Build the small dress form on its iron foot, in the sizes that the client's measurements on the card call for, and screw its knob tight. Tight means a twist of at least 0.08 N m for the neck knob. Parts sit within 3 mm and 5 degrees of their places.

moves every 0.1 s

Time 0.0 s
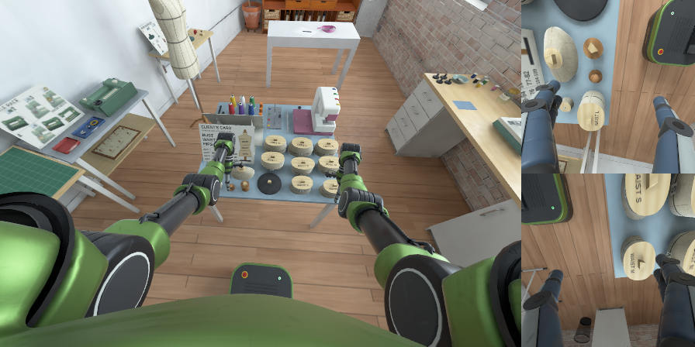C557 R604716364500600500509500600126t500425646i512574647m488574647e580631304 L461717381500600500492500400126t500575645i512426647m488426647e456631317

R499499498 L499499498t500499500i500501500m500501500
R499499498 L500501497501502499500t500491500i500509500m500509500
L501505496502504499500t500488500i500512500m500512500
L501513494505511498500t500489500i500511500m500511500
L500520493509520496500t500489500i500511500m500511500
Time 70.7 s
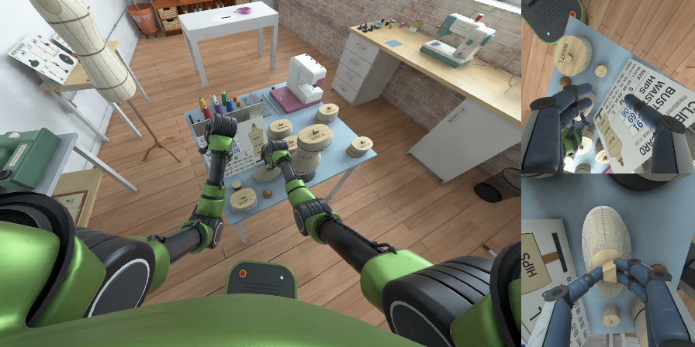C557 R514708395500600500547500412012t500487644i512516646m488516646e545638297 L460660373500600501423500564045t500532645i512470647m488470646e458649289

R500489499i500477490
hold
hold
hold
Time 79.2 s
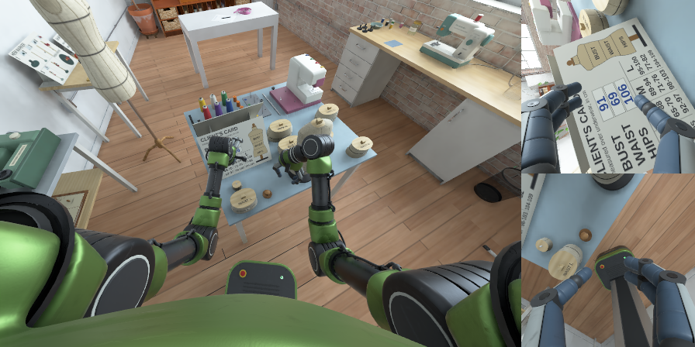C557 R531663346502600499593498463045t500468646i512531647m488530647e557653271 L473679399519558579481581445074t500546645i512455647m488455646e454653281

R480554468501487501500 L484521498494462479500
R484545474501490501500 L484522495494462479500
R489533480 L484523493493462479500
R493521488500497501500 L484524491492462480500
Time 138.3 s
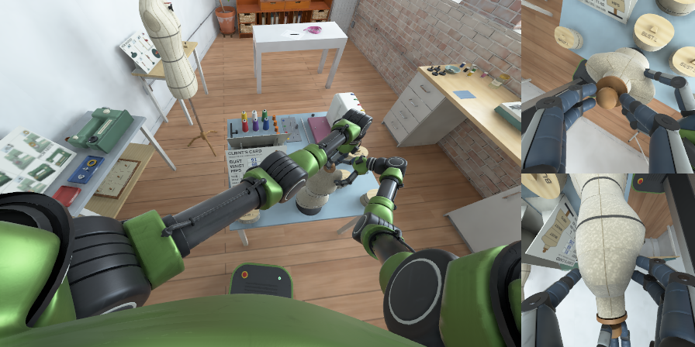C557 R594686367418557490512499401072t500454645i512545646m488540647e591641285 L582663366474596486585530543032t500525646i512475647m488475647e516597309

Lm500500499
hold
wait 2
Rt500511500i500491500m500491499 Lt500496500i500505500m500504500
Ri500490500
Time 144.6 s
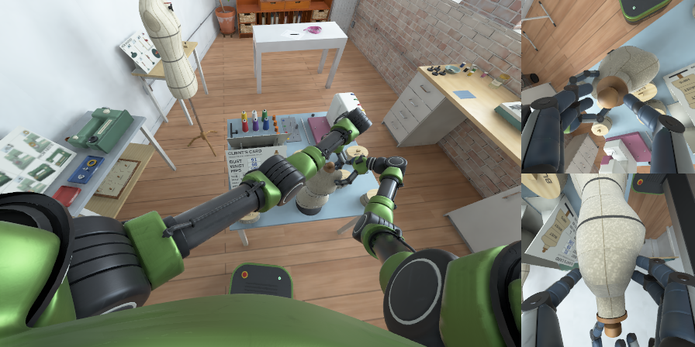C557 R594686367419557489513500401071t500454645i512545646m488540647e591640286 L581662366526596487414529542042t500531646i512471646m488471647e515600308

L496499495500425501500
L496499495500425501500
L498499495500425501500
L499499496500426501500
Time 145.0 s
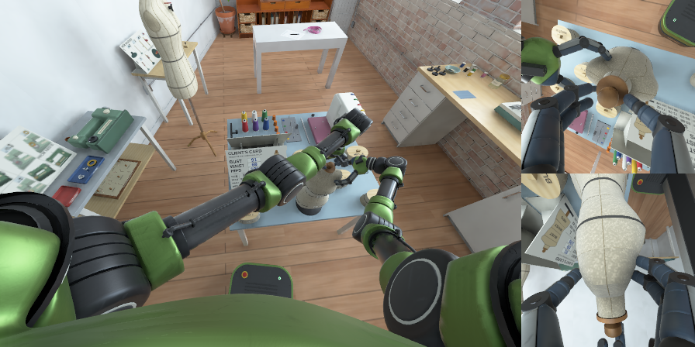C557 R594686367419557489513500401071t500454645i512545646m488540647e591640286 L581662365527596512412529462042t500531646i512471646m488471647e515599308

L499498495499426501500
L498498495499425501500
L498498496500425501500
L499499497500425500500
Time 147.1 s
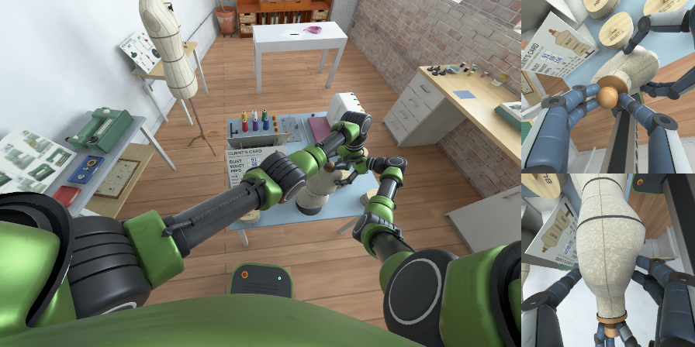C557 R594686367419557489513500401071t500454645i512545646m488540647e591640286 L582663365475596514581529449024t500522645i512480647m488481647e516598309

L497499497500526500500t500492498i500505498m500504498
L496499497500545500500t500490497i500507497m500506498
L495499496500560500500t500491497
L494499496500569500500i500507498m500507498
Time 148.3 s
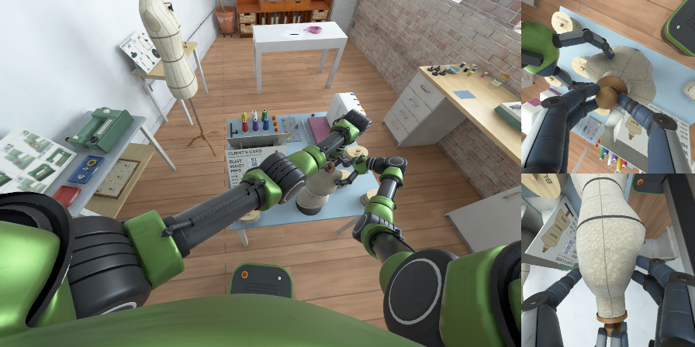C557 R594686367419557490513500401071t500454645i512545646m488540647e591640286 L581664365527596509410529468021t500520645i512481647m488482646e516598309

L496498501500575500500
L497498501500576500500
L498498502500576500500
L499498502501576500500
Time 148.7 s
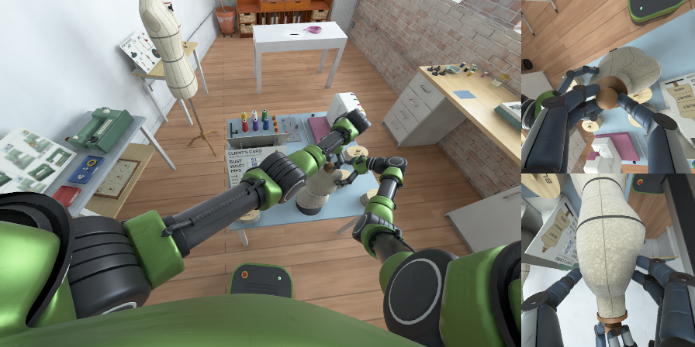C557 R594686367419557490513500401071t500455645i512545646m488540647e591641286 L580663366525595484417530547021t500520645i512481647m488482646e516598309

L500498501501576500500
L501498501501576499500
L501498500501576499500
L502499500501575498500
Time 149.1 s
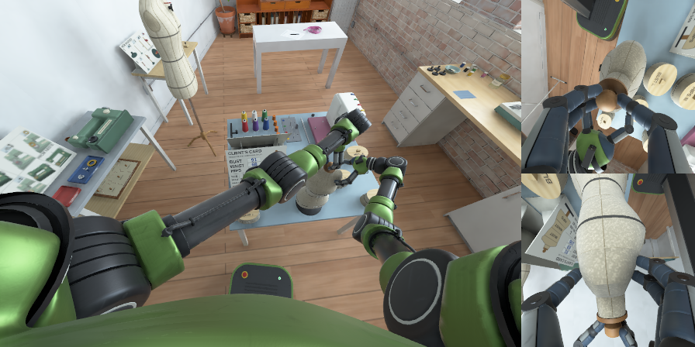C557 R594686367419557490512500401071t500455645i512546646m488540647e591641285 L581663366504595470483530594021t500520645i512484646m488480646e516597309

L502499499501573498500
L503499499501563498500i500501500m500510497
Rt500510499m500489498 L503499498500550498500t500495499i500501500m500507498
L502499498500532499500t500499500i500499500m500503499
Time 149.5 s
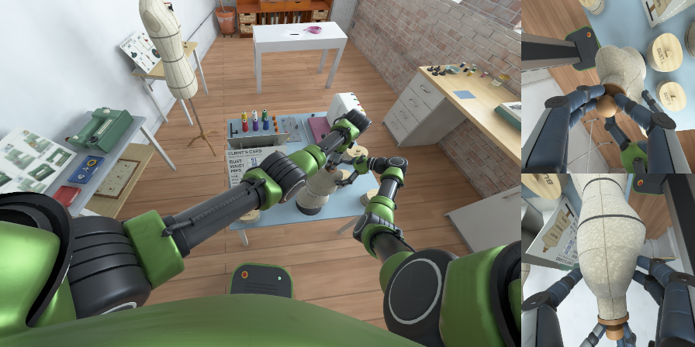C557 R595686367419558490513500401071t500456645i512546646m488541646e591640286 L581663367484595474547530583016t500517643i512487645m488479647e516597309

Lt500503501i500498500m500499500
Lt500505501i500497500m500498500
Lt500507501i500496500m500497500
Lt500508501i500495500m500496500
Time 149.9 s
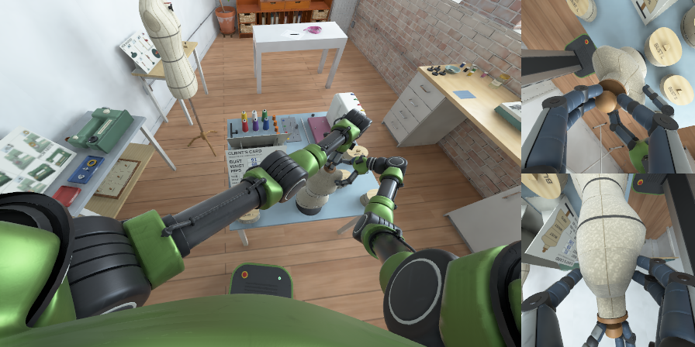C557 R594686367419557490513500401071t500455645i512546646m488540646e591640286 L581663366482595476554530578025t500521644i512483645m488476647e516597309

L498499497500500499500t500507501i500491501
Lt500508501i500491501
Lt500508501
Lt500508502
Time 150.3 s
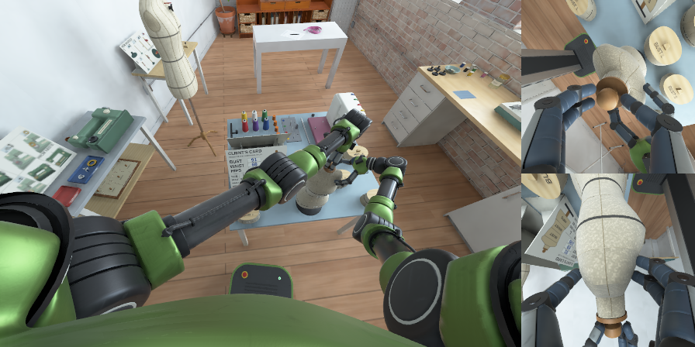C557 R594686367419557489513500401071t500454645i512545646m488540646e591640286 L582663366483596476555529578035t500527645i512474646m488474647e516598309

Lt500511501i500495500m500496499
Rt500511500m500491500 L497497498t500512501m500496500
L497494498t500512501m500496500
L497487498t500501500
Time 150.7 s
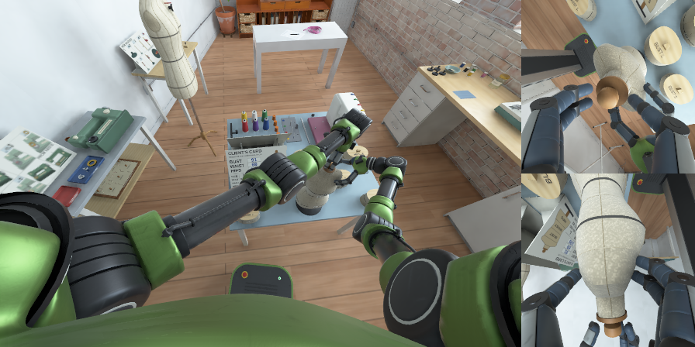C557 R594686367419557489513500401071t500454645i512545646m488540647e591640286 L582662366483596476555529578051t500538646i512470646m488470647e516598309

L498482498t500495500
L498479498
L498479498t500496500
L497482498
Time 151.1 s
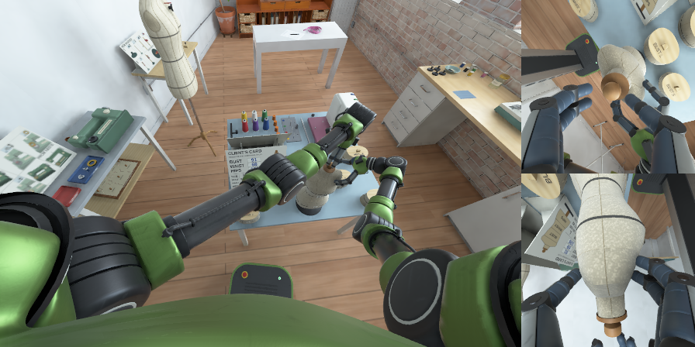C557 R594686367419557489513500401071t500454645i512545646m488540647e591640286 L582656366483596476555529579045t500532646i512470646m488470647e515599309

L497486498
hold
hold
hold
hold
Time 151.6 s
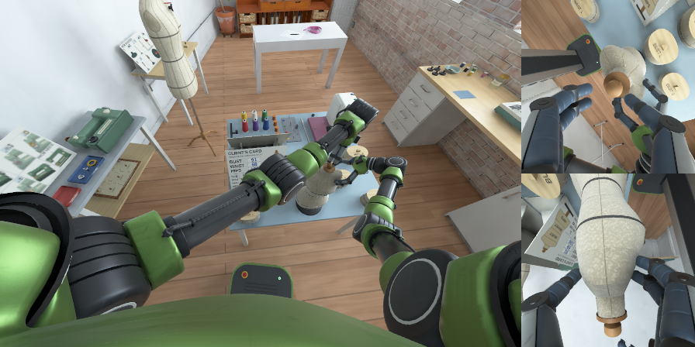C557 R594686367419557489513500401071t500454645i512545646m488540647e591640286 L581653366483596476554530578045t500532646i512470646m488470647e515599309

hold
hold
hold
L499499499
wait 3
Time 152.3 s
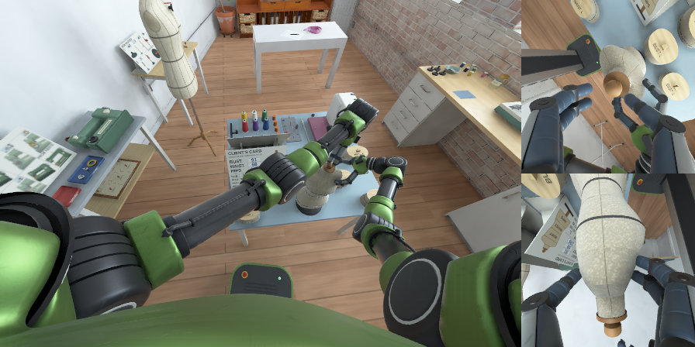C557 R594686367419557489513500401071t500454645i512545646m488540647e591640286 L582654366483596476554530578045t500532646i512470646m488470647e516598309

R498499499 L494495495
R499498499 L488492490
R499497499 L476489480
R499496498 L465487470
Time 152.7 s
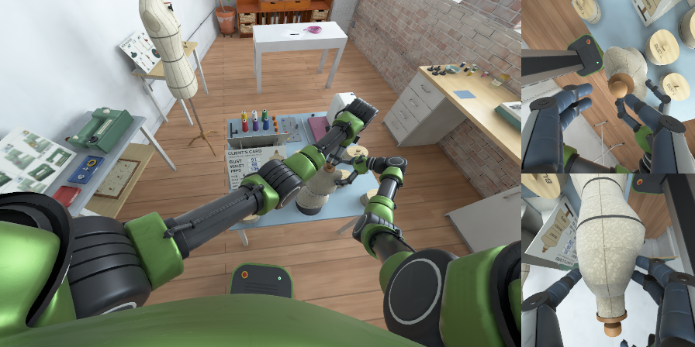C557 R594686367419557489513500401071t500454645i512545646m488540647e591640285 L579652364483596476555529579045t500532646i512470646m488470647e513605307

R499496498 L457487463
L453488459
R499498499 L459491464
R500500499t500510500i500492500m500492499 L469494473
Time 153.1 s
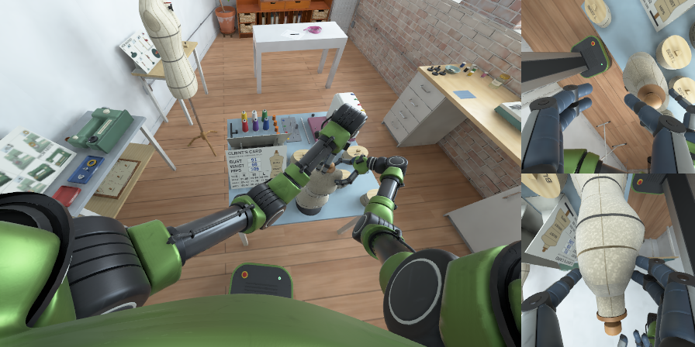C557 R594686367419557489513500401071t500454645i512545646m488539647e591641285 L565648352484596477555528579045t500532646i512470646m488470647e504624299

R500501499t500504500i500497500m500497500 L481496484
Rt500499500i500501500m500501500 L491498492
Rt500498500i500502500m500502500
Rt500497500i500503500m500503500
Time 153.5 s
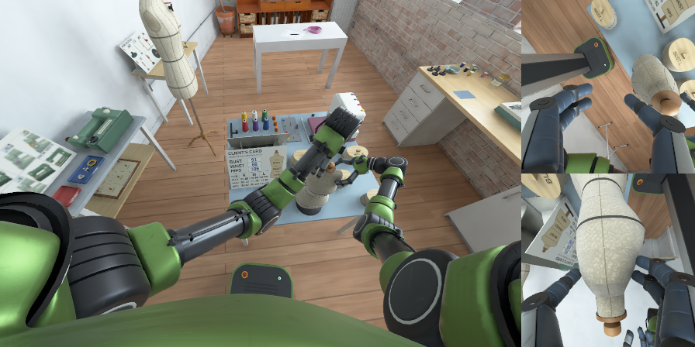C557 R595686367419557489513500401074t500453645i512546646m488541647e591640286 L561647348483596476555529579045t500532646i512470646m488470647e502627297

Rt500496500i500504500m500504500
Rt500491500i500510500m500514500
Ri500508500
hold
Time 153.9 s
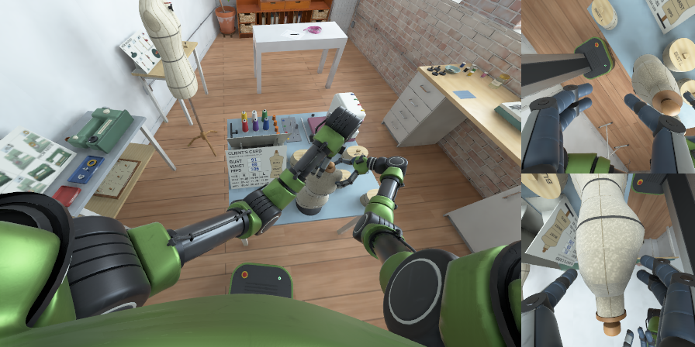C557 R595686367419557490513500401091t500445645i512554647m488552647e591640286 L561647348483596476555530578045t500532646i512470646m488470647e502627297

hold
Rt500498500i500502500m500503500
R501496499t500495500i500505500m500506500
R504491500
R510482500
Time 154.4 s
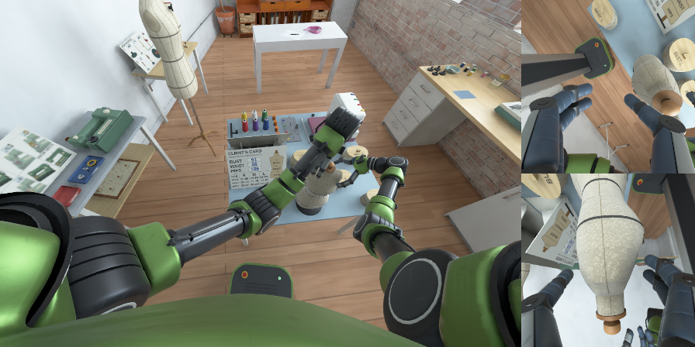C557 R595685367419557490513500401102t500440645i512559647m488559647e592640286 L561647348483596476555530578045t500532646i512470646m488470647e502627297

R515474501
R524462502
R531451503500499500500
R534446503
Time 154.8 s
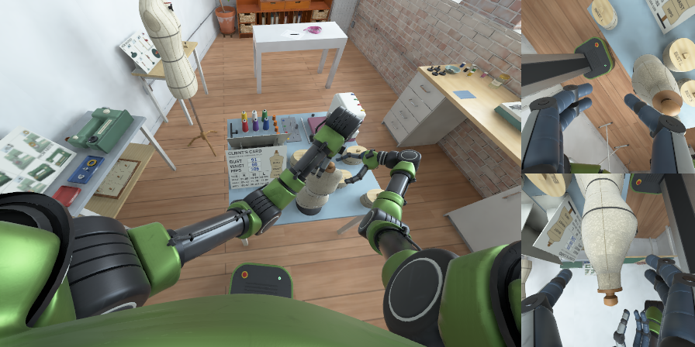C557 R602675368419557490513500401105t500439645i512560647m488560647e596637288 L561647348483596476555530578045t500532646i512470646m488470647e502627297

R534447503
R527457502
R519468501
R510481500
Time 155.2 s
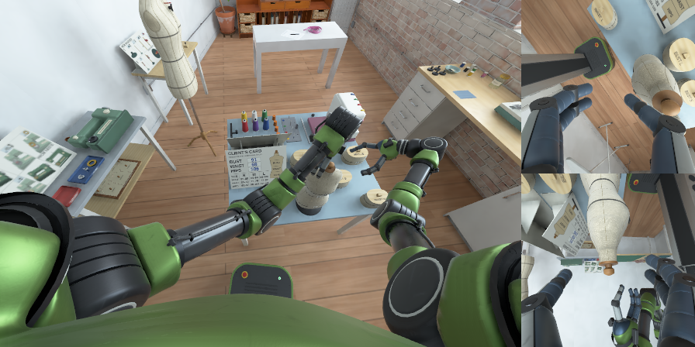C557 R612660369419557489513500401105t500439645i512560647m488560647e603630292 L561647348483596476555530578045t500532646i512470646m488470647e502627297

hold
hold
hold
hold
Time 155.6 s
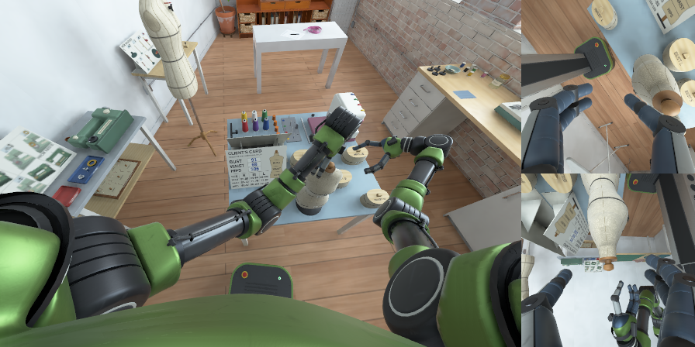C557 R614658369419557489514500401105t500439645i512560647m488560647e604629293 L561647348483596476555530578045t500532646i512470646m488470647e502627297

hold
hold
hold
R498498498
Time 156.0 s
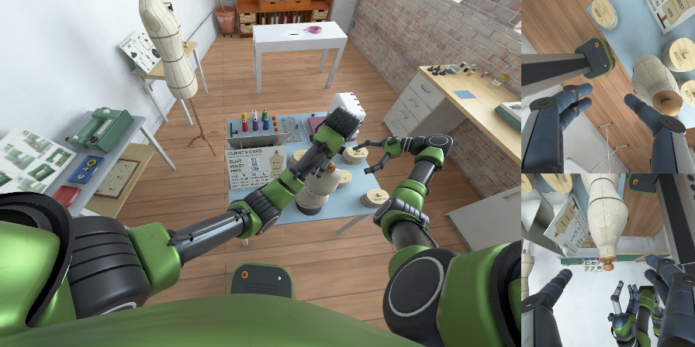C557 R614658369419557489514500401105t500439645i512560647m488560647e604629293 L561647348483596476555530578045t500532646i512470646m488470647e502627297

hold
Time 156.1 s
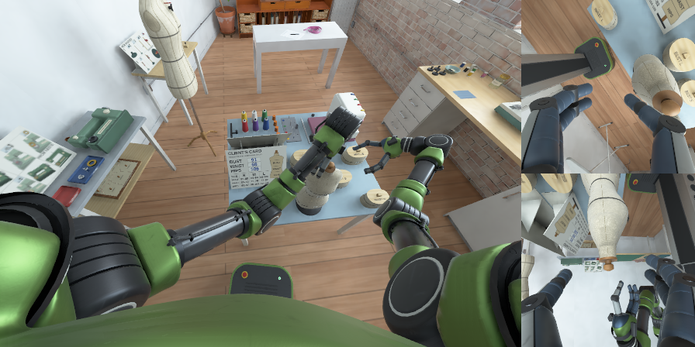C557 R614658369419557489514500401105t500439645i512560647m488560647e604629293 L561647348483596476555530578045t500532646i512470646m488470647e502627297

hold
hold
R499499499
done
